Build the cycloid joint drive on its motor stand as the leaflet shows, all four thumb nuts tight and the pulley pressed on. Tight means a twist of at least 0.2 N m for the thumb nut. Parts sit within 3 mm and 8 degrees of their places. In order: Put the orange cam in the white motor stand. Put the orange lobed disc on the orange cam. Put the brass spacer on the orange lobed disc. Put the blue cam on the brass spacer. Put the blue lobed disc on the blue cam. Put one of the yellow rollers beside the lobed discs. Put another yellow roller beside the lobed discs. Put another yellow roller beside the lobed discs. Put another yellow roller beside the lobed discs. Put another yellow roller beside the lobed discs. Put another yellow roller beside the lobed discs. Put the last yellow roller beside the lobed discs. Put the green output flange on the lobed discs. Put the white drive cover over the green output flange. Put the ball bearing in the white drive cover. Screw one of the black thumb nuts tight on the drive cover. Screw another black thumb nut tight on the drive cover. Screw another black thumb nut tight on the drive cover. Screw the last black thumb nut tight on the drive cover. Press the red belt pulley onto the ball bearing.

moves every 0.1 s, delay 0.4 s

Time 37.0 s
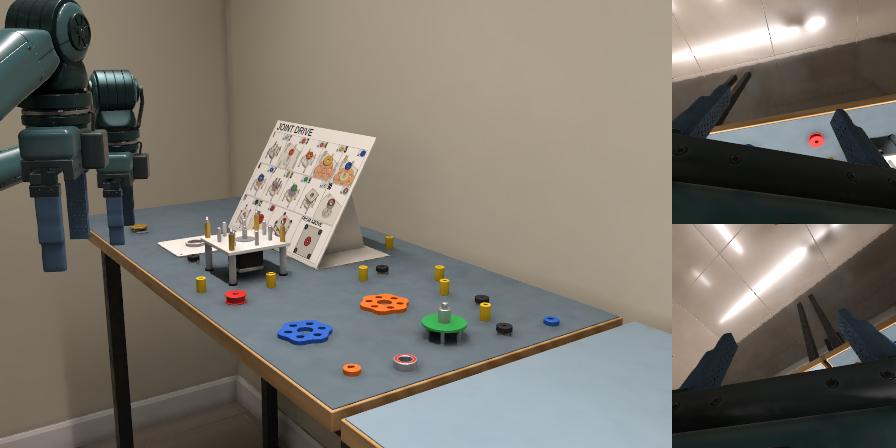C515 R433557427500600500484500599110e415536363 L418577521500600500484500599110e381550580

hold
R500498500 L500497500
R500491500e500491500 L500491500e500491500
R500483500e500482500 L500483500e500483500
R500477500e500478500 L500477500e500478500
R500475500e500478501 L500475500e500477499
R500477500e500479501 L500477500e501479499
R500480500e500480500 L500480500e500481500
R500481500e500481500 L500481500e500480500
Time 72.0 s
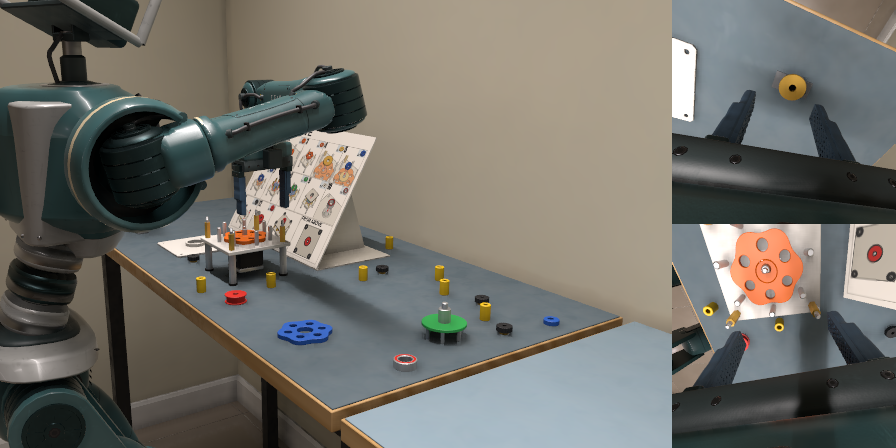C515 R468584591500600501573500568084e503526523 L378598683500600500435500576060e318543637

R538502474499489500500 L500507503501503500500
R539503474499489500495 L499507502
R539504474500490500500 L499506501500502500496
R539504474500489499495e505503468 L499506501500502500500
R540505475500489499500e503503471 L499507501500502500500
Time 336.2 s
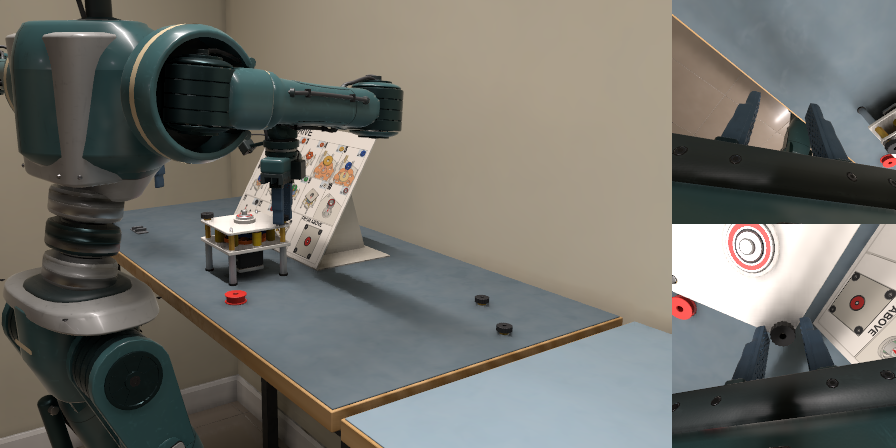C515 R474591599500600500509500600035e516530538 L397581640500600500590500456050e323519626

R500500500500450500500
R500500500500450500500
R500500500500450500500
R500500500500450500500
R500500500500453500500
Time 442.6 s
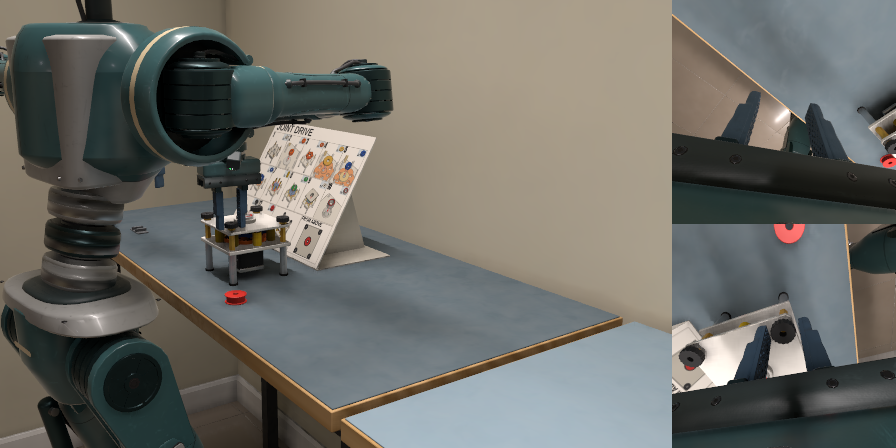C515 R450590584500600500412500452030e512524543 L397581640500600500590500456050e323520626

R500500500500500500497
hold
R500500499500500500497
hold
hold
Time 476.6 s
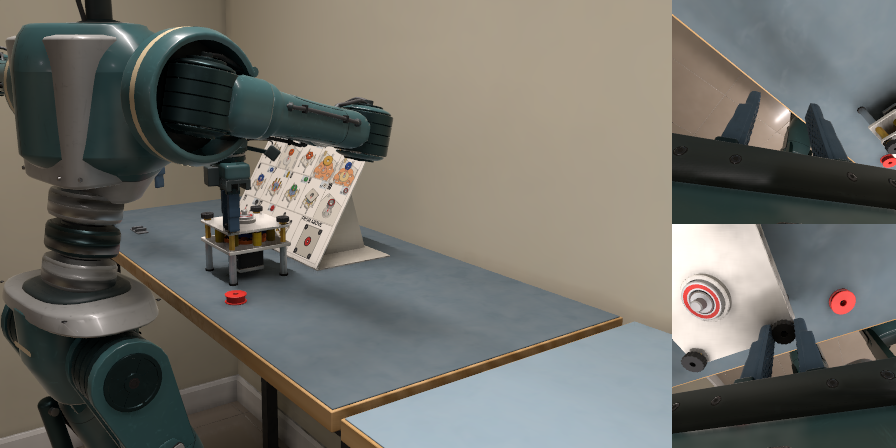C515 R450591584500600500544500410023e512540540 L397581640500600500590500456050e323520626

R500500500500503500500
hold
R500500500500502500500
R500500500500503500500
hold
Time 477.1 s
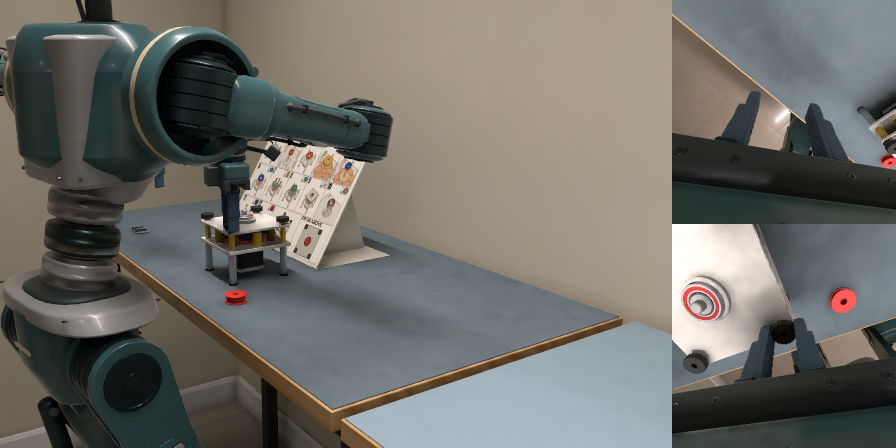C515 R450591584500600500542500409023e512540540 L397581640500600500590500456050e323520626

R500500500500502500500
R500500500500503500500
hold
R500500500500503500500
hold
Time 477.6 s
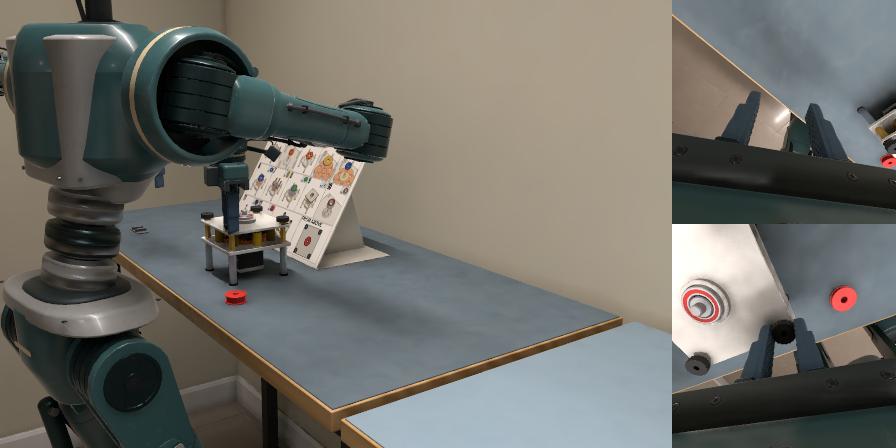C515 R450591584500600500539500408023e512540540 L397581640500600500590500456050e323520626

R500500500500502500500
R500500500500503500500
R500500500500504500500
R500500500500505500500
hold
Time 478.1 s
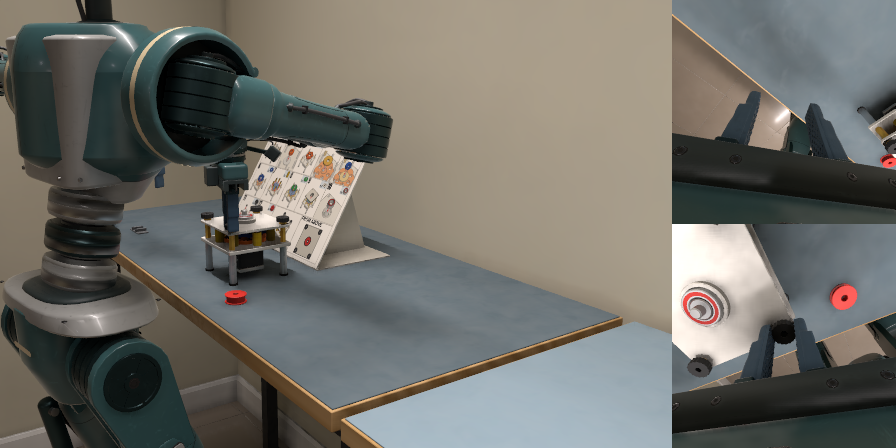C515 R450591584500600500536500407023e512540540 L397581640500600500590500456050e323520626

hold
R500500500500502500519
hold
hold
hold
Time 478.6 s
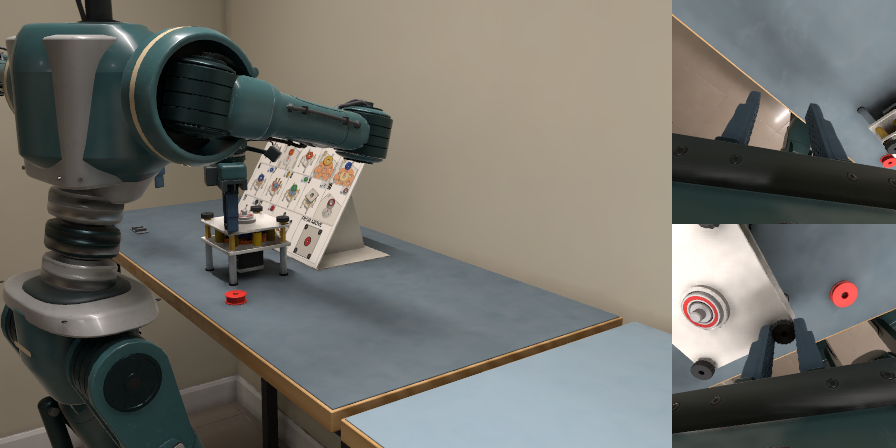C515 R450591584500600500532500405023e512540540 L397581640500600500590500456050e323520626

hold
hold
R499494500
R499488500500499500505
R500486498500497500500
R502488496500494500504
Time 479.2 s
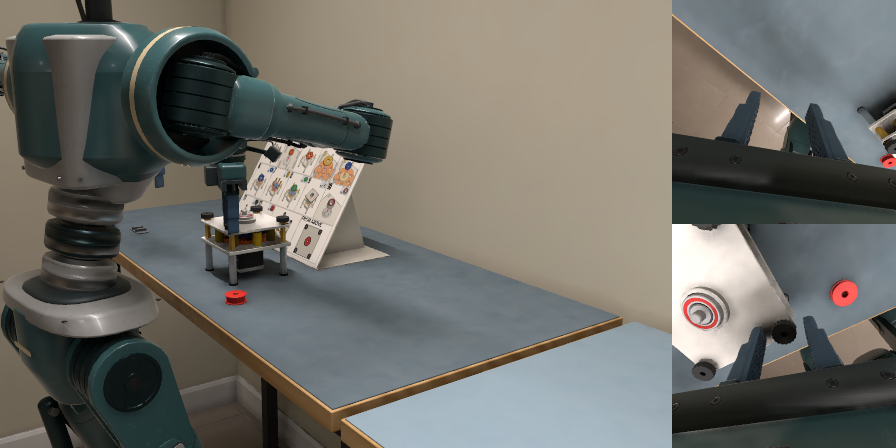C515 R450591584500600500531500405042e512541540 L397581640500600500590500456050e323520626

R504493489500489500500
R506498482500485500503
R507499478500484500500
R507499477500484500500
R505501479500484500500
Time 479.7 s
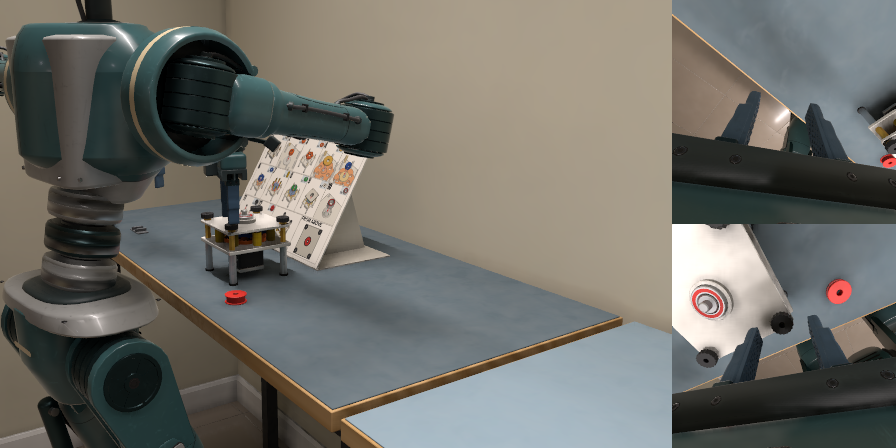C515 R450585582500600500537500407051e513537540 L396581640500600500590500456050e323520626

R504503480500484500500
R503507481499484500500
R503511482499483500503
R502514483500484500500
R501516485500484500504
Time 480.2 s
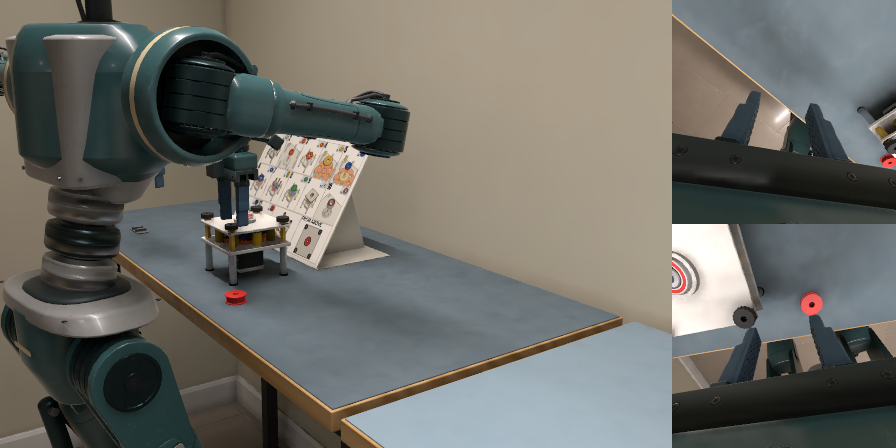C515 R454585571500600500564500423054e519537532 L397581640501600500590500456050e323520626

R500518489500485500500
R500521493500488500500
R500526496500492500500
R500530498500496500500
R500531499500498500500
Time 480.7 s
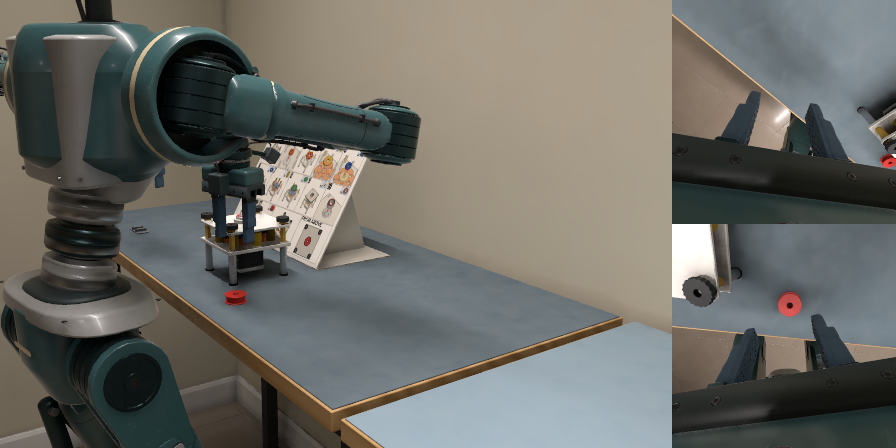C515 R455592561500600500584500446058e522540527 L397581640500600500590500456050e323520626

R501529499
R501522499
R500514500
R499506500
hold
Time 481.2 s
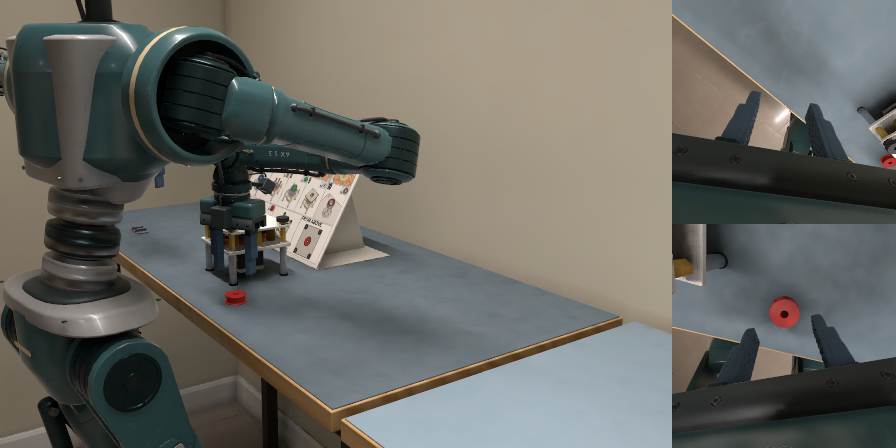C515 R455608559500600500590500456058e521548524 L396581640500600500590500456050e323520626

hold
R500500500
R500500500500500500497
R500502500500500500507
R500505500
